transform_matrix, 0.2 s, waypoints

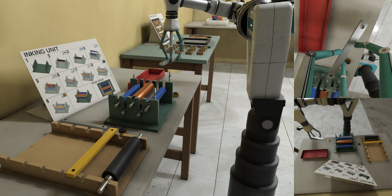R 401 -441 161, 0 0 -100, -95 33 0, 44, tips 0 -9 198, 38 19 200, -28 19 200. Camera 179 836 457, 24 -90 -37, -97 -26 0
matrix: -0.327 -0.945 0.001 0.401 -0.945 0.327 0.001 -0.441 -0.002 -0.001 -1.000 0.161; gripper: 0.044; thumb: 0.000 -0.009 0.198; index: 0.038 0.019 0.200; middle: -0.028 0.019 0.200

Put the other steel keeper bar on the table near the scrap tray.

matrix: -0.149 -0.989 0.003 0.395 -0.989 0.149 -0.006 -0.468 0.005 -0.004 -1.000 0.151; gripper: 0.029; thumb: 0.000 0.001 0.195; index: 0.035 0.011 0.199; middle: -0.025 0.009 0.198
